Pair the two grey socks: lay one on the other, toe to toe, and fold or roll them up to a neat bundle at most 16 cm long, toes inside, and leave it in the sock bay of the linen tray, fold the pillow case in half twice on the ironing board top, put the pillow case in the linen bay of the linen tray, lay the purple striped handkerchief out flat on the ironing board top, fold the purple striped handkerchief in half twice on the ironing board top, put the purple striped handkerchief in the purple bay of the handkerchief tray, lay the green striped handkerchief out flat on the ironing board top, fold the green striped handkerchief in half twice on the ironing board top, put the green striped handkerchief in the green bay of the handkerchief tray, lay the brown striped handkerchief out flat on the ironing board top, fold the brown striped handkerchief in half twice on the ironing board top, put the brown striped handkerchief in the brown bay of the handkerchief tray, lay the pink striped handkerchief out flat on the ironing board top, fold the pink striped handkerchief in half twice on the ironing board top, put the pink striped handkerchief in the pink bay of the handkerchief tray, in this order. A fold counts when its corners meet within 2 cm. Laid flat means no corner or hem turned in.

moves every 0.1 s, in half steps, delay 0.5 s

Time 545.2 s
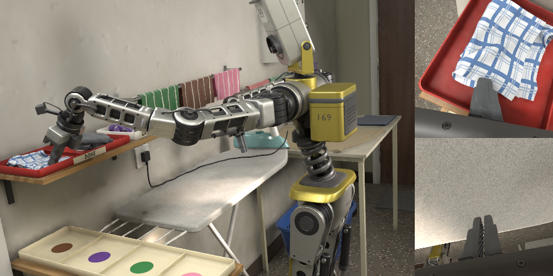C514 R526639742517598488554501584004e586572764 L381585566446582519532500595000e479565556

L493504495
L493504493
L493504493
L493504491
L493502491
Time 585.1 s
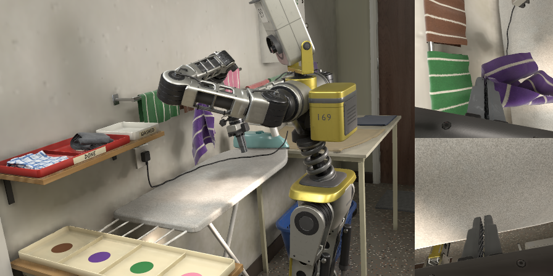C514 R526639742517598488554501584004e586572764 L489566687463561570529579446002e470542589

E388545
E397541
E424530
hold
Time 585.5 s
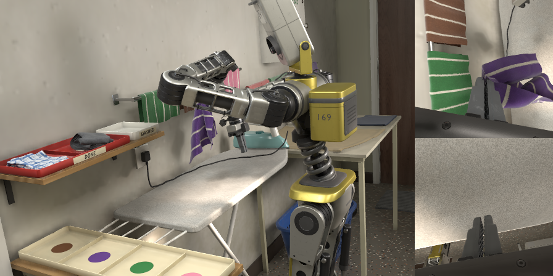C514 R526639742517598488554501584004e586572764 L489566687463561570529579446002e470542589

hold
hold
hold
hold
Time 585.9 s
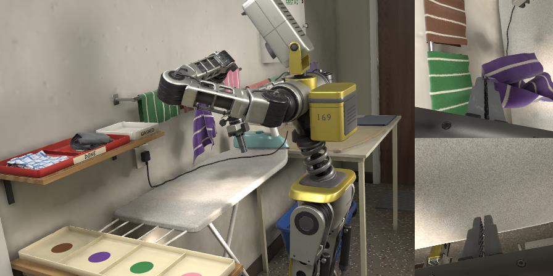C514 R526639742517598488554501584004e586572764 L489566687463561570529579446002e470542589

hold
hold
hold
hold
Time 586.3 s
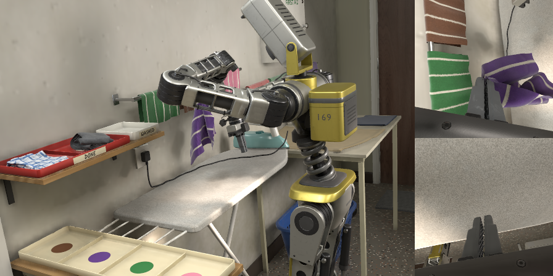C514 R526639742517598488554501584004e586572764 L489566687463561570529579446002e470542589

hold
hold
hold
hold
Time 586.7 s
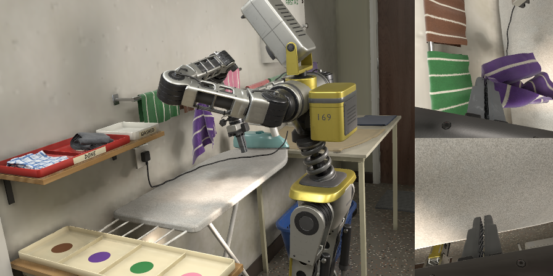C514 R526639742517598488554501584004e586572764 L489566687463561570529579446002e470542589

hold
hold
hold
hold
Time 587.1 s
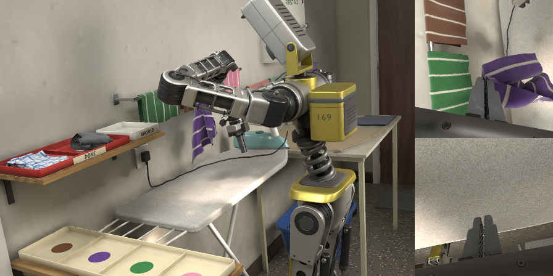C514 R526639742517598488554501584004e586572764 L489566687463561570529579446002e470542589

hold
hold
hold
B496500500
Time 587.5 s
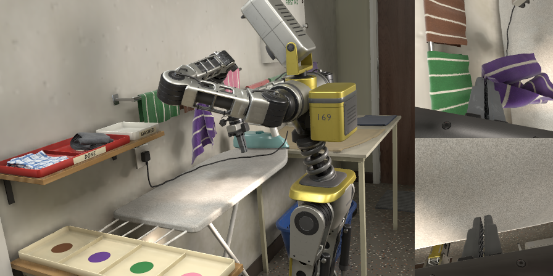C514 R526639742517598488554501584004e586572764 L489566687463561570529579446002e470542589

B484500500
B471500500
B467500500
B475500500
hold
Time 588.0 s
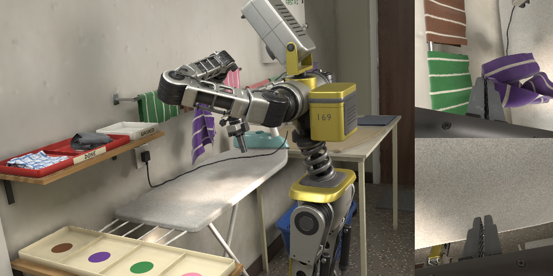C514 R526639742517598488554501584004e586572764 L489566687463561570529579446002e471542589

hold
hold
hold
hold
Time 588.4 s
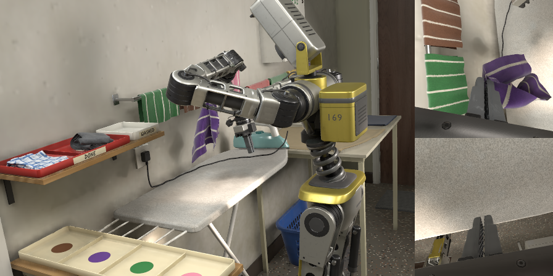C514 R537638735517598489554501584004e596572757 L500565680463561570529579446002e481542582

hold
hold
hold
hold
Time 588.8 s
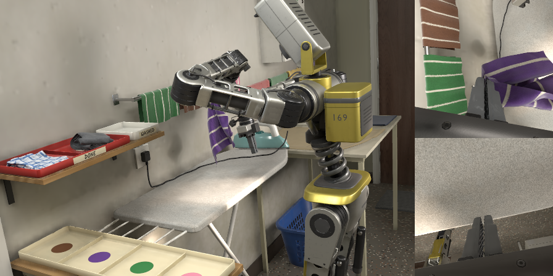C514 R537639735517598488554501584004e596572757 L500566681463561570529579446002e481542582

hold
hold
hold
hold
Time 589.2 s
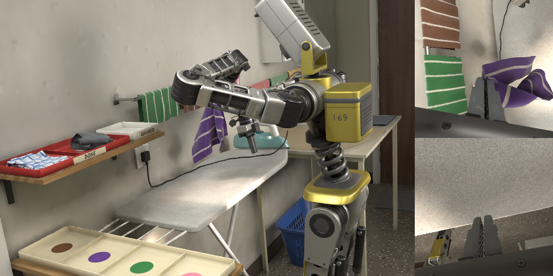C514 R537639735517598488554501584004e596572757 L500566680463561570529579446002e481542582

hold
hold
hold
hold
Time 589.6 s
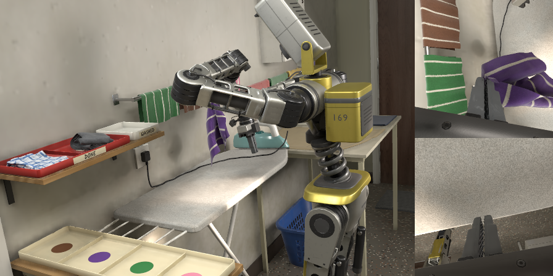C514 R537639735517598488554501584004e596572757 L500566680463561570529579446002e481542582

hold
hold
hold
hold
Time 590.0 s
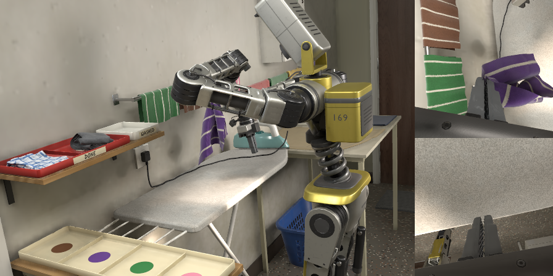C514 R537639735517598488554501584004e596572757 L500566680463561570529579446002e481542582

hold
hold
hold
hold
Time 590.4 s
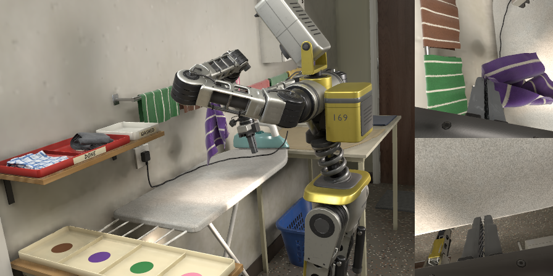C514 R537639735517598488554501584004e596572757 L500566680463561570529579446002e481542582

hold
hold
hold
hold
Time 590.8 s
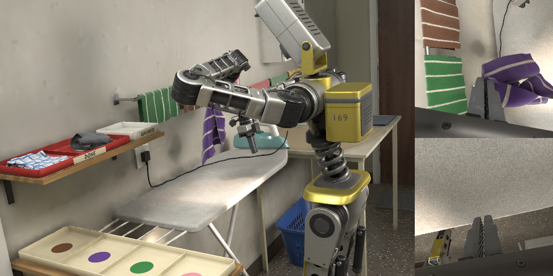C514 R537639735517598488554501584004e596572757 L500566680463561570529579446002e481542582

hold
hold
hold
hold
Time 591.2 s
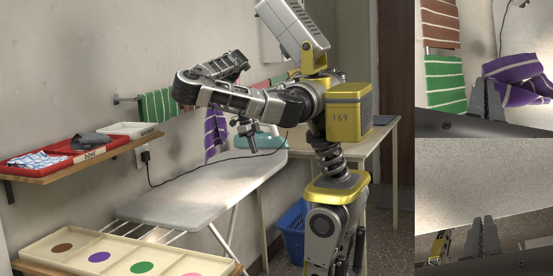C514 R537639735517598488554501584004e596572757 L500566680463561570529579446002e481542582

hold
hold
hold
hold
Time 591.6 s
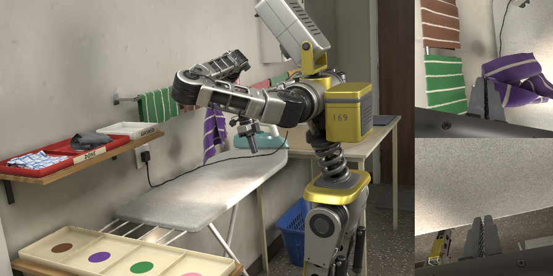C514 R537639735517598488554501584004e596572757 L500566680463561570529579446002e481542582

hold
hold
hold
hold
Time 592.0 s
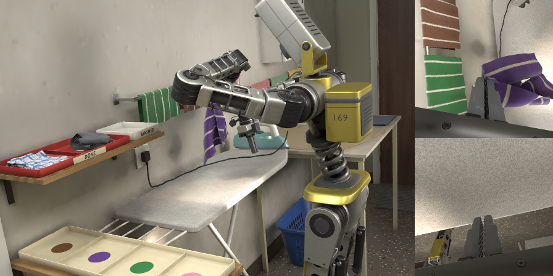C514 R537639735517598488554501584004e596572757 L500566680463561570529579446002e481542582

hold
hold
hold
hold
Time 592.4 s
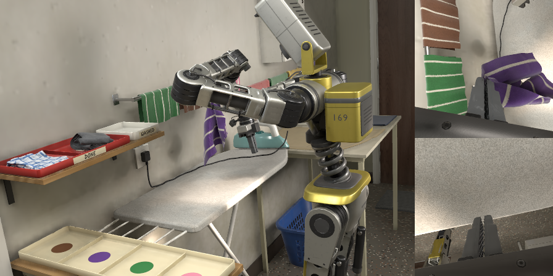C514 R537639735517598488554501584004e596572757 L500566680463561570529579446002e481542582

hold
hold
hold
R500492500493506500504
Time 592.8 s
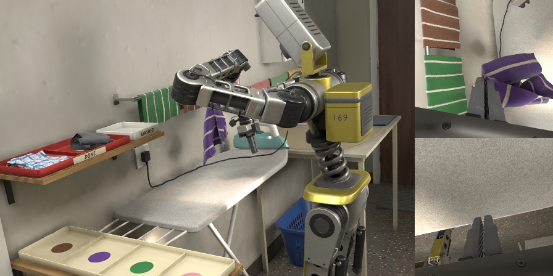C514 R537639735517598488554501584004e596572757 L500566680463561570529579446002e481542582

R499488498486512499506
R498486497480518498500
R495486496475522496504
R494484494472524495500
R495484491472524495504
R494484490472524495500
R494484490470524496504
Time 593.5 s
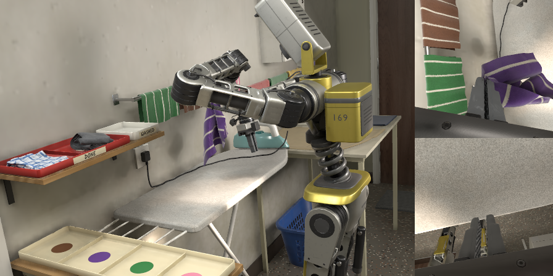C514 R537637734517597480559506581010e598573757 L500566680463561570529579446002e481542582

R493484488471524498500
R490482487473524497504
R490482487472524495500
R490482487472522495504
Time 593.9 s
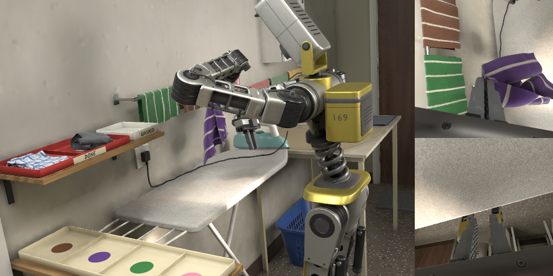C514 R535634733514589458573519566018e599575757 L500566680463561570529579446002e481542582

R489482485473522497500
R487480485473524497504
R489482485472524495500e514506501
R489482485472524495504
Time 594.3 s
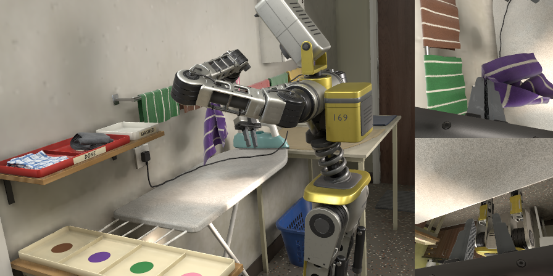C514 R534630730507578437584530546026e601577757 L500566680463561570529579446002e481542582

R488482484473524497500
R487480482471524498503
R489480481470524496500
R489482481472524495500
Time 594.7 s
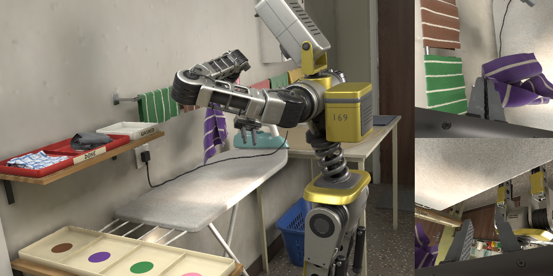C514 R531625727496562422591535523034e604579757 L500566680463561570529579446002e481542582

R485482481473524497500
R482480476473524497503e523528492
R482478473472524495500e526538490
R482480473470524496500e527538487
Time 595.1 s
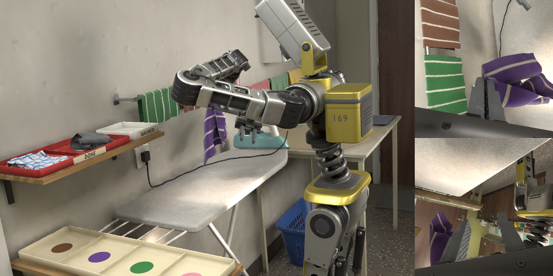C514 R528621723482544412594534498041e608582757 L500566680463561570529579446002e481543582

R481478472471524498500e527536487
R479478468473524497504e526536485
R477480465472524495500e524540482
R476478463472524495500e522542478
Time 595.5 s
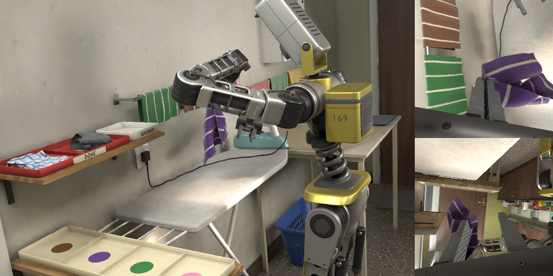C514 R525617718466526410592528474044e614588756 L500566680463561570529579446002e481542582

R477478465473524497500e520544475
R478478466473522497500e519544473
R484482472478518499500
R488488479486512499505e509524483
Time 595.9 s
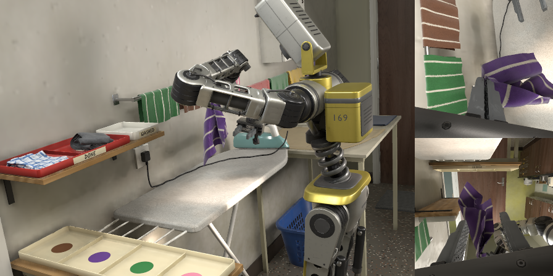C514 R520612711450508414586518452048e619596752 L500566680463561570529579446002e481542582

R494494490493506500500
R498498497497502499497
hold
hold
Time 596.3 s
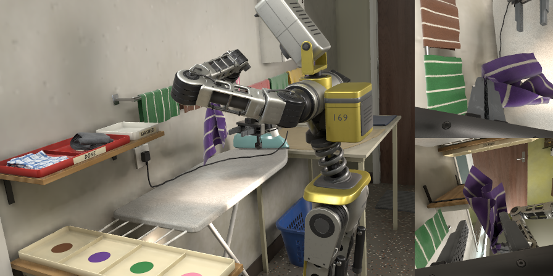C514 R516607704436493423577504436048e623605747 L500566680463561570529579446002e481542582

hold
hold
hold
hold
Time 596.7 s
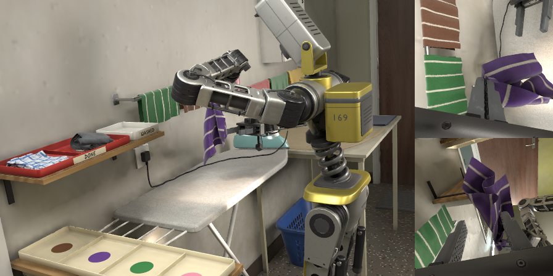C514 R514606702433489427574500432050e623607746 L500566680463561570529579446002e481542582

R500502500
R500504500
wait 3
R497494490499494503497e490510494
R494488481499488503490e476522491
R487486469497484502494
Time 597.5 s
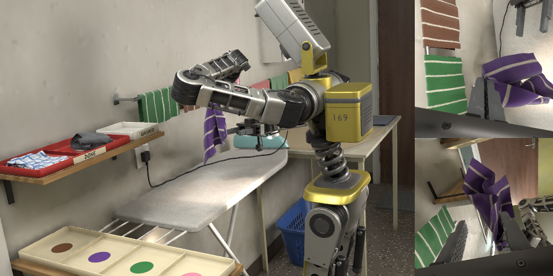C514 R514607702433490427574500432050e623607746 L500566680463561570529579446002e481542582

R483486459497482502494e455528482
R480488456498486501500
R479490459498494501496e467526479
R481492467
R486494476
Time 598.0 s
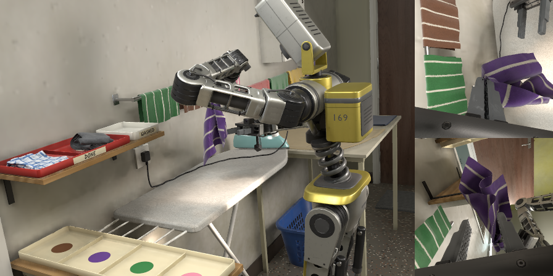C514 R513605699437488423578500437041e618611745 L500566680463561570529579446002e481542582

R491496489
R498500497
hold
hold
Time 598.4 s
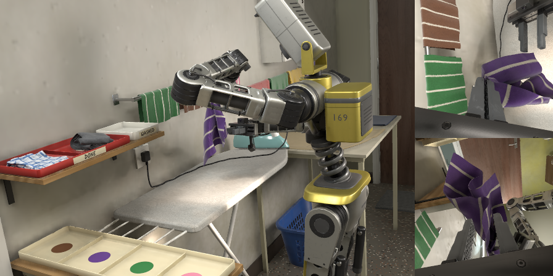C514 R509603690444486418583500444030e611616740 L500566680463561570529579446002e481542582

R499500498500500500485
R497502495500500500470
hold
R499500498
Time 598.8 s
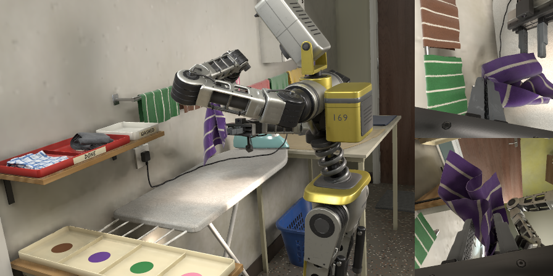C514 R507602687444486418583500443030e609616740 L500566680463561570529579446002e481542582

hold
hold
hold
hold
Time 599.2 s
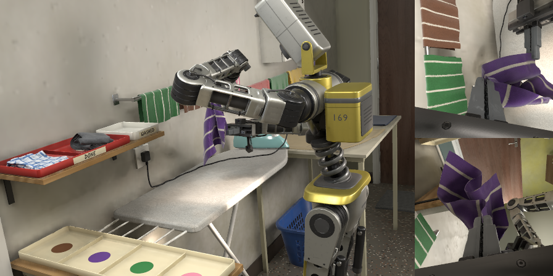C514 R507602687444486418583500443002e609617740 L500566680463561570529579446002e481542582

hold
hold
hold
hold
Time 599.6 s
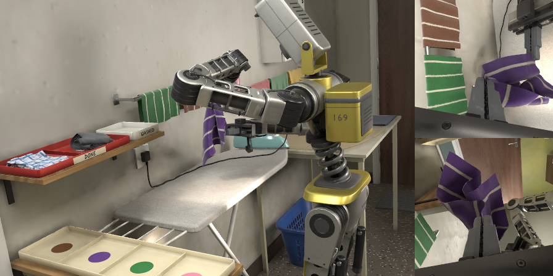C514 R507602686444486418582500443002e609617740 L500566680463561570529579446002e481542582

hold
hold
hold
hold
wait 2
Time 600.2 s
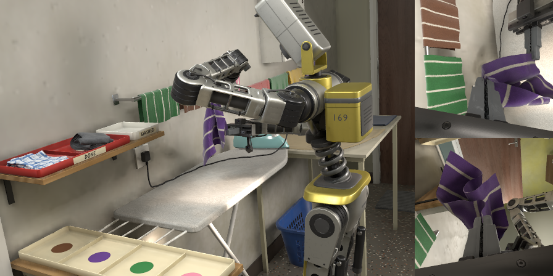C514 R507602686444486418582500443002e609617740 L500566680463561570529579446002e481542582

hold
R503494505510502501500 L496502493503500494500
R505486513517504502500 L491504484505502485500
R508478518524506502500 L489510476509504479500
R512474521530506504500 L487514473510504473500
R514474524533508504500 L485514474511504471500
R516476523533508504500 L487516477511504471500
R515476522534508503500 L488516479511502471500
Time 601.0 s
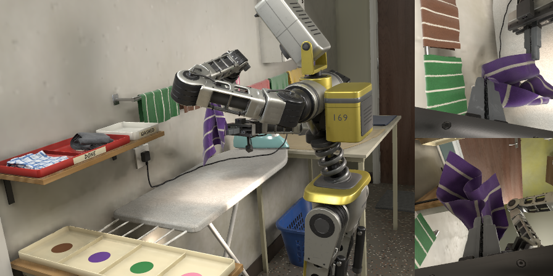C514 R507601688443489418582503443002e610614742 L500566679465561571532579447002e481545578

R514474520534508503500 L490516483511504471500
R512472516533508504500 L490518487511504471500
R509472516532508503500 L491518489513502470500
R506472515532508503500 L494520490511502471500
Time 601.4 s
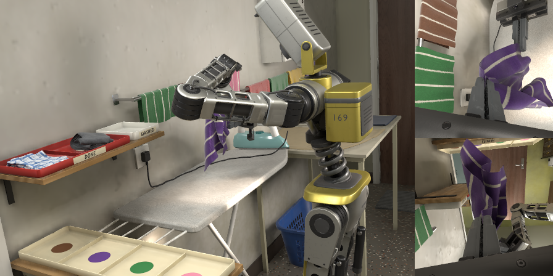C514 R510596692439506421578519441002e614603750 L497569674480561577546575452002e482554565

R504472511533506504500e501452513 L497520490512504472500
R502472508534506503500 L499520494512504472500
R499472505534508503500 L498518497511504471500
R498472504532508503500 L500518500511504471500
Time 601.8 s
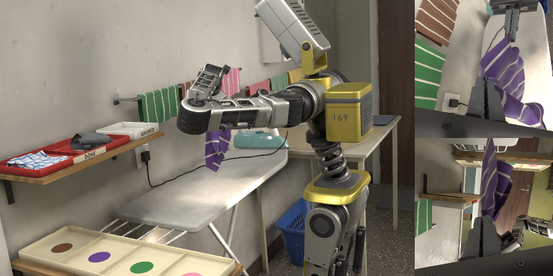C514 R513590696434524429574536443002e617591755 L494573670496557582561567457002e486561555

R497470502532508503500 L501520502511502471500
R498470501534508503500 L505522504511502471500
R499472498533508504500 L507520508512504472500
R499472498533508504500 L508518509511504471500
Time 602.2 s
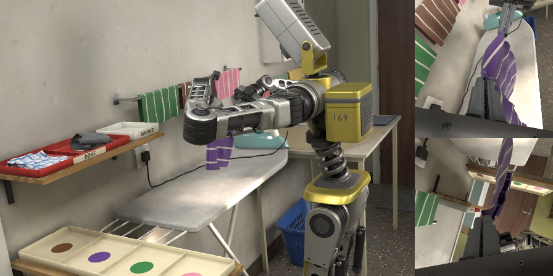C514 R514584699429539441570551450002e616581757 L494577669510549587573555461002e489566550

R501472497534508503500 L510518513513504470500
R501470497534508503500 L509520516513502470500
R499470498533508504500 L511520519511502471500e496530514
R499468498533508504500 L513520523512504472500
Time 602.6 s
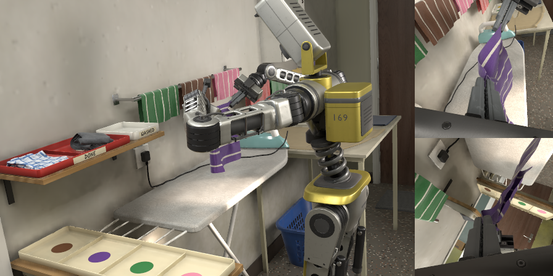C514 R513577699425550457565564461002e611575758 L494582669522537590583541463002e490571549

R499468498534508503500 L517520525512504472500
R498470497533508502500 L518520527511502471500e502560527
R497474495532508503500 L519520528511502471500
R499480498524506502500 L516518523508502477500
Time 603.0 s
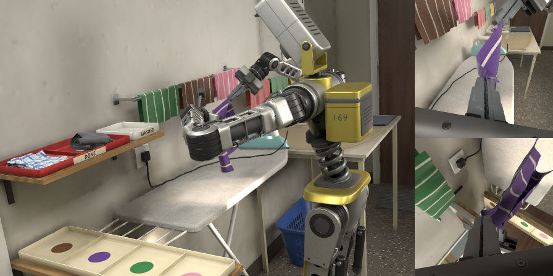C514 R513571699421556476561575474002e602568758 L496586672531523592590524464002e489578551

R502486499517504502500 L512512516505502485500e508542518
L505506509
L501502502
L500500500500500500500
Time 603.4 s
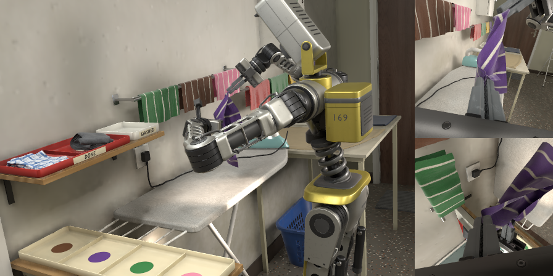C514 R513564698419558496558581491002e592559756 L500591678537507593593507463002e489591557

R500498500
hold
hold
hold
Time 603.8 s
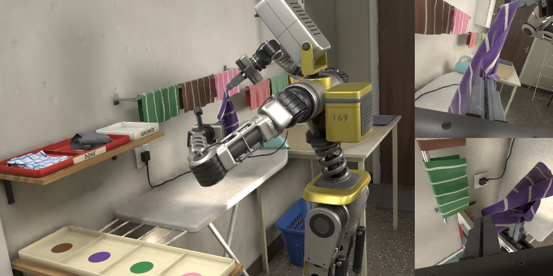C514 R513562698418557504557582498002e590556755 L502592681538500593593500462002e490596559

hold
hold
hold
hold
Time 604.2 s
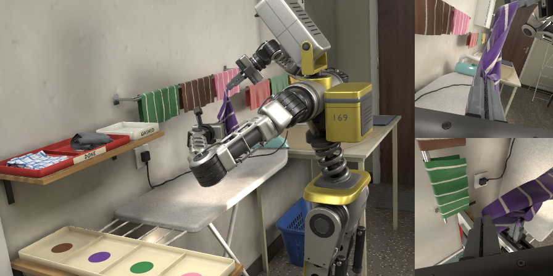C514 R513562698418558504558582497002e590556755 L502592681538500593593500462002e490596559

hold
hold
hold
hold
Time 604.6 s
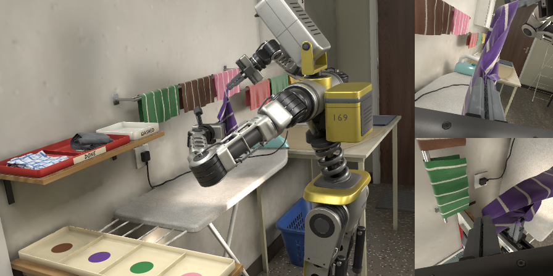C514 R513561698418558504557582497002e590556755 L502592681538500592592500462002e490596559

hold
hold
hold
hold
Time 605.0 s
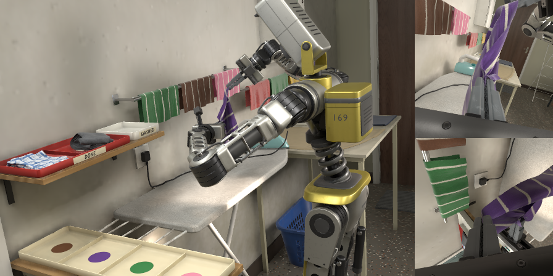C514 R513561698418558504557582497002e590556755 L502592681538500592592500462002e490596559

hold
hold
hold
hold
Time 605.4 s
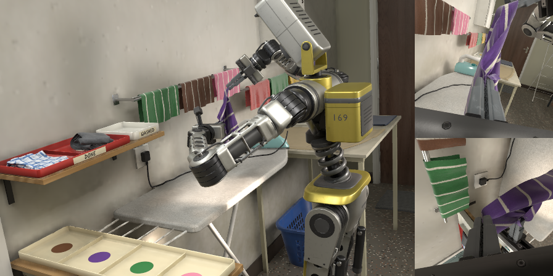C514 R513561698418558504557582497002e590556755 L502592681538500592592500462002e490596559

hold
hold
hold
hold
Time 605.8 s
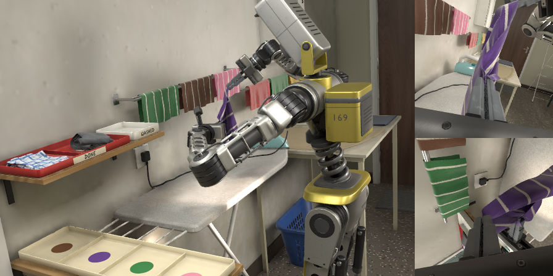C514 R513561698418558504557582497002e590556755 L502592681538500592592500462002e490596559

hold
hold
hold
hold
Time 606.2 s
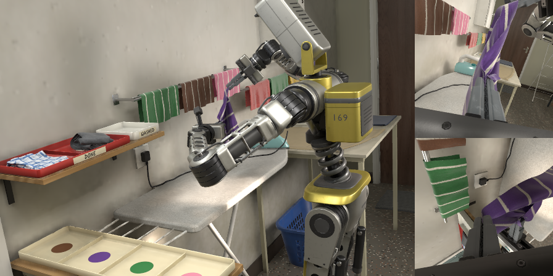C514 R513561698418558504557582497002e590556755 L502592681538500592592500462002e490596559

hold
hold
hold
hold
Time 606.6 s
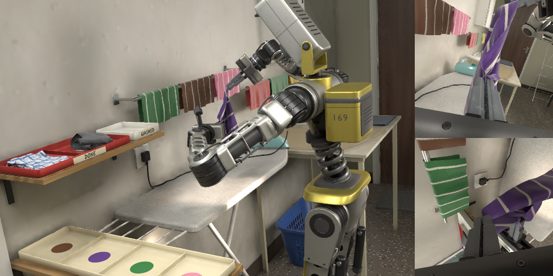C514 R513561698418558504557582497002e590556755 L502592681538500592592500462002e490596559

hold
hold
L499502498500500500515
L498506497500500500534
